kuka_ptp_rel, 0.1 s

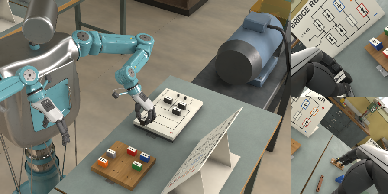R joints 122 53 -82 135 -96 94 -99, 402 -181 304, 0 0 -100, 100 0 0, 96, tips 15 -12 123, 21 106 124, 4 106 125. L joints 75 64 -75 136 42 -89 85, 440 260 114, 1 0 -100, -97 -26 -1, 16, tips 16 -31 124, 21 -62 126, 4 -62 125. Torso joints 305. Base. Camera 1324 -829 1297, -50 62 -60, 75 66 5

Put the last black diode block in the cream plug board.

R: PTP_REL {A1 -0.04, A2 0.01, A3 -0.03, A4 0.02, A5 -0.05, A6 -0.03, A7 0.01}
L: PTP_REL {A1 -0.39, A2 1.08, A3 0.27, A4 -0.25, A5 0.33, A6 -3.84, A7 5.79}
L: GRIP(1.0)
